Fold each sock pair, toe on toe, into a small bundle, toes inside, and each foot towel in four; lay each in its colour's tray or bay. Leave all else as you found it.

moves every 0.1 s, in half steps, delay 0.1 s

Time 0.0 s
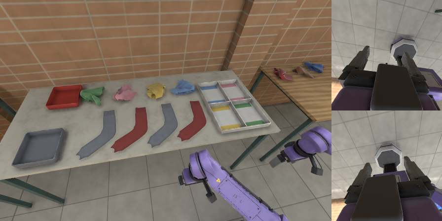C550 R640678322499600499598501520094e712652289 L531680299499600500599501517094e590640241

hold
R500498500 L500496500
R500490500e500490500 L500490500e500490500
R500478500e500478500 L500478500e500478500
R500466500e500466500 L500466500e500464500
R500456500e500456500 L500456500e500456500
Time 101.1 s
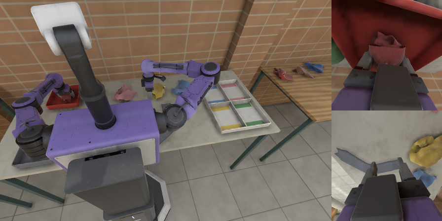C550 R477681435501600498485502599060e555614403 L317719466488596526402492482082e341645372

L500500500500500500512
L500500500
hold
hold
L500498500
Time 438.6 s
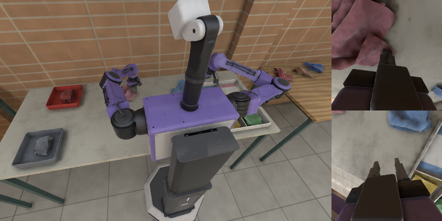C550 R554671452459591508574528561044e647633402 L443721483499600499587502550012e432632407

L500500500
L500500500499500498509
L500500500
L500502500
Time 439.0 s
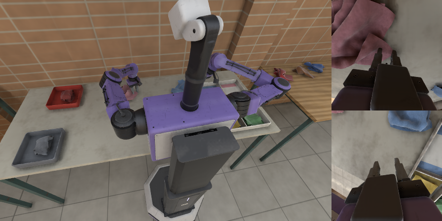C550 R554671452459591508574528561044e647633402 L443721483499600499587502550027e433632407

L500506500
L498510501
L498514501
L498514501
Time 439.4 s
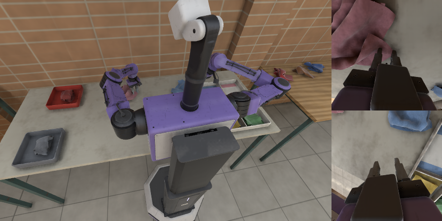C550 R554671452459591508574528561044e647633402 L443722483499600499587501550027e433633407

L498510501
hold
hold
hold
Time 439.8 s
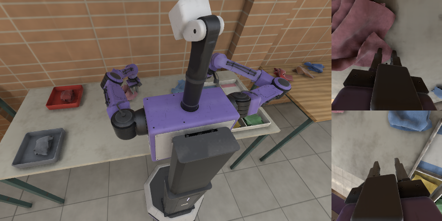C550 R554671451459591509574528561044e647633402 L443722483499600499587502550027e434634407

L500510500500502500495
hold
L500510500
hold
L500510500499500498496
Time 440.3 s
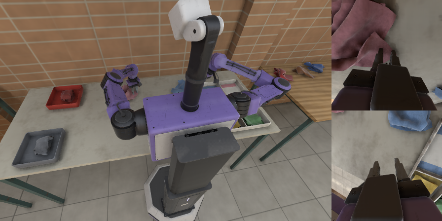C550 R554670451459591509574528561044e647633402 L443722483498600499587502550023e434634407

hold
L502510499499500498496
hold
L502510499501500497495
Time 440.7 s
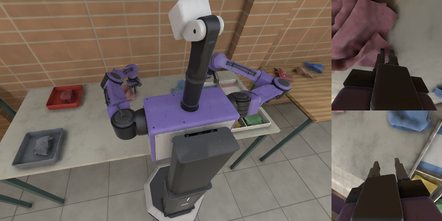C550 R554670451459591509574528561044e647633402 L443722483498600499587502550015e434634407

hold
L502510499499500498497
hold
L500510500499500498497
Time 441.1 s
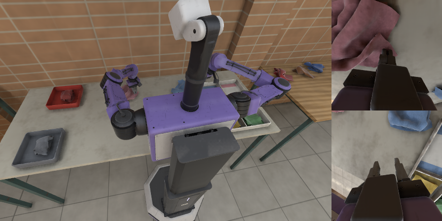C550 R554670451459591509574528561044e647633403 L443722483498600500587502550005e433633407

hold
L500510500499500498507
hold
hold
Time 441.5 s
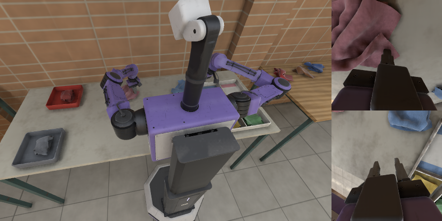C550 R554670451459591509574528561044e647633402 L443722483498600500587502550004e434634407

L499510498
L499510498499502498495
hold
hold
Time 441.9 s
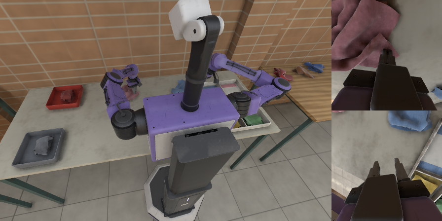C550 R554670451459591509574528561044e647633402 L443722483498600500587502550002e434634407

hold
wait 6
L502502499497500499514
L504492498497500499508
L504482498
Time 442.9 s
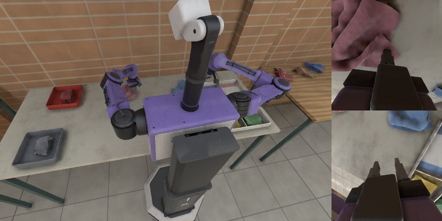C550 R554670451459591509574528561044e647633402 L443722483499600500587501549012e433634407

L506472498500500500504
L506470498
L506476498500500500508
L502484499500502500500
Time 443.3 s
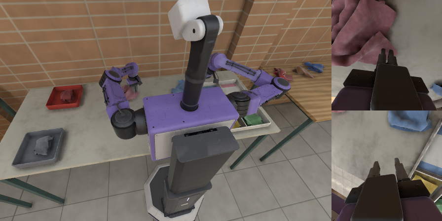C550 R554670452459591508574528561044e647633403 L444718483499600499587502549018e432630407

L504492498500504500508
L504494498500506500500
L506496498500506500508
L507496497500508500500e493500494
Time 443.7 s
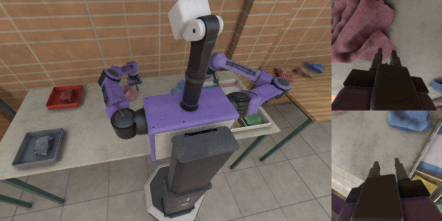C550 R554671452459591508574528561044e647633402 L445716483499600499588502547034e432629406

L507498497500508500508
L506498498500508500500
L502498499500506500500
hold
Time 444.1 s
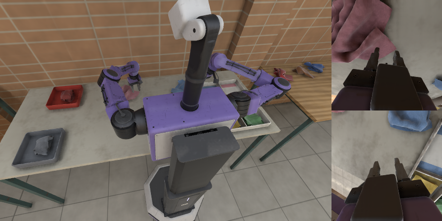C550 R554671452459591508574528561044e647633402 L446716482499600499590502544042e431629406

hold
hold
L500500500
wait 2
L500506500500498500500
L500514500500494500503
L501522502498492501500
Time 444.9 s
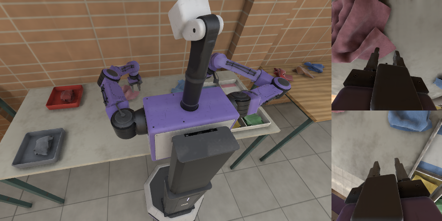C550 R554671452459591508574528561044e647633402 L446716482499600499590502543042e432629406

L501526502498492501496
L503526501499492503500
L501524502501492502495
L501520502501492502505
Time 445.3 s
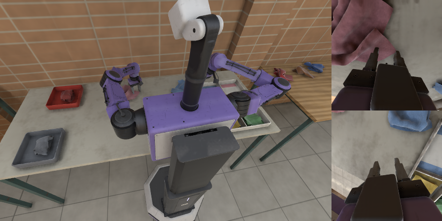C550 R554671452459591508574528561044e647633402 L446720483498600498588502547045e434632407

L499514503500492500500
L500508500
hold
hold
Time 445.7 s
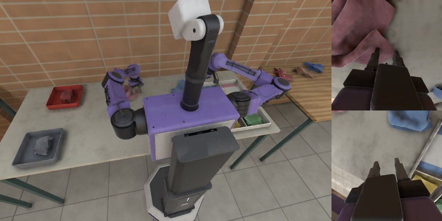C550 R554670451459591509574528561044e647633402 L446722483497600498586503551040e435633408

L500504500
hold
L500504500500500500493
hold
hold
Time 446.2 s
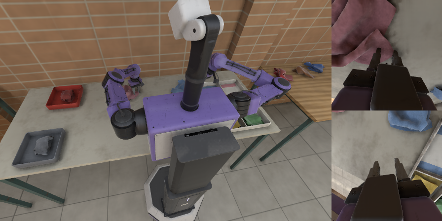C550 R554671451459591508574528561044e647633402 L446722483497600498586503551033e435633408

hold
L500504500499500498496
hold
hold
L500504500500500500500
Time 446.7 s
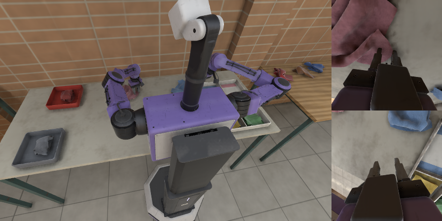C550 R554671451459591508574528561044e647633402 L446722483497600498586503551029e435633408

L500504500500500500494
hold
hold
L499504498499500498495
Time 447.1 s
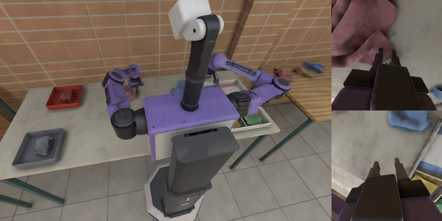C550 R554671451459591509574528561044e647633402 L446722483497600498586504551024e435633408

hold
hold
hold
L502504499500500500495
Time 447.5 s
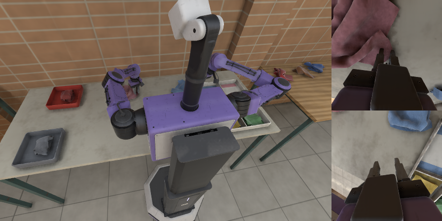C550 R554671451459591508574528561044e647633402 L446722483497600498586503551019e435633408

hold
hold
hold
L500504500499500498496
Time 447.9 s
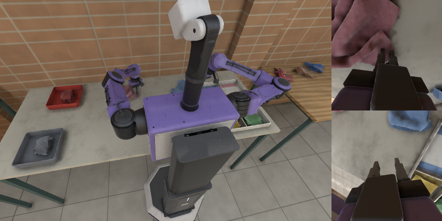C550 R554671451459591508574528561044e647633402 L446722483497600498586504551014e435633408

hold
hold
hold
L500504500500500500497
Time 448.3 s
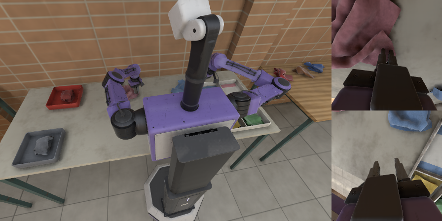C550 R554671451459591509574528561044e647633402 L446722483497600498586504551010e435633408

hold
hold
hold
L500504500499502498495
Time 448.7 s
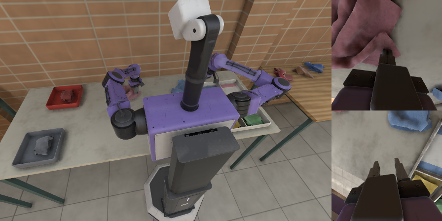C550 R554671451459591508574528561044e647633402 L446722483497600498586504552004e435633408

hold
hold
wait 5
L502496499
L502488499499500498514
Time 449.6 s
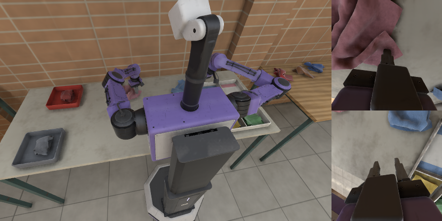C550 R554671451459591509574528561044e647633402 L446722483497600498586503551000e435633408

L502478499501500497507
L499470498
L499470498501500497500
L500476500501504497507
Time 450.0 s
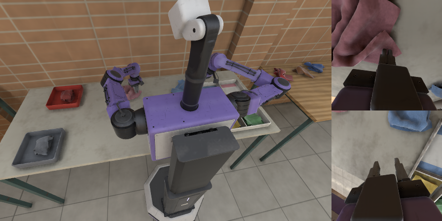C550 R554671452459591508574528561044e647633402 L446719483498600499586502551004e434631407

L503486501501528497500e490498496
L503492501500556500505e490506496
L504496500500578500500e493510499
L505496502500584500506
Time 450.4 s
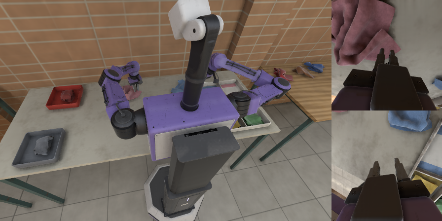C550 R554671452459591508574528561044e647633402 L446716483499600499595501532016e432630406

L506498504500586500500
L507496506500586500505
L508498503500586500500e500514500
L507498501500586500506
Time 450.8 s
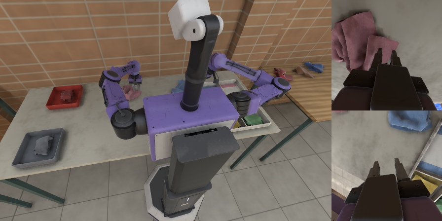C550 R554671452459591508574528561044e647633402 L447715484499600500599501487027e432631407

L506498500500586500500
L505498502500586500505
L505500502500586500500e499514498
L503500503500580500500
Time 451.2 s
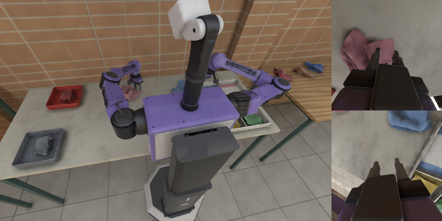C550 R554671452459591508574528561044e647633402 L449715484499600500579501439038e432633406

L503500501500556500500
hold
hold
hold
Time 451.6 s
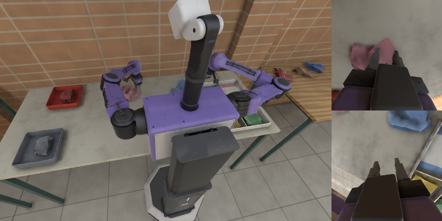C550 R554671452459591508574528561044e647633402 L449715485499600501551501414038e432634406

hold
L498508501500502500500
L498514501
L498524501
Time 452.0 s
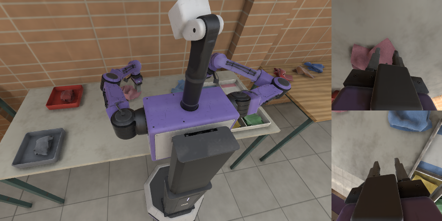C550 R554671452459591508574528561044e647633402 L449716485499600501551501414038e432635406

L498526501500502500500
L498528501
L499526503501504502500
L499522503
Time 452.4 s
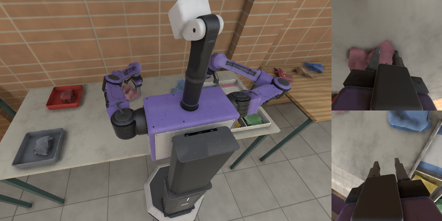C550 R554671452459591508574528561044e647633402 L449720485499600500550501413038e434637407

L499514503502504499500
L498508501
hold
L499504498500500500500
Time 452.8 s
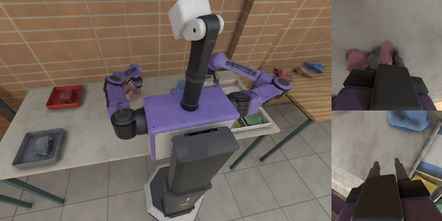C550 R554671451459591508574528561044e647633402 L449722485499600501548502412038e435639407

hold
L500504500500500500494
hold
hold
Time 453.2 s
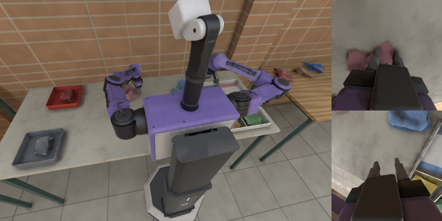C550 R554671451459591508574528561044e647633402 L449722485499600502548502412032e434639407

hold
L499504498497500499496
hold
hold
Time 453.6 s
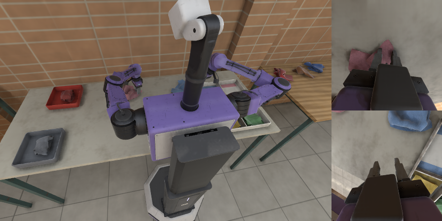C550 R554671451459591508574528561044e647633402 L449722486499600501548502412028e435639407

hold
hold
R498500501 L500504500500500500495
hold
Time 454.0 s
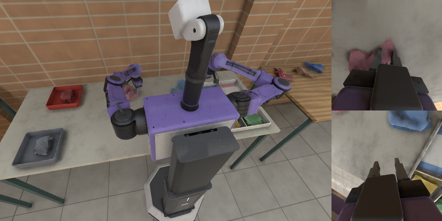C550 R554671451459591508574528561044e647633402 L449722486499600501548501412023e435639407

hold
hold
L501504497499500498495
hold
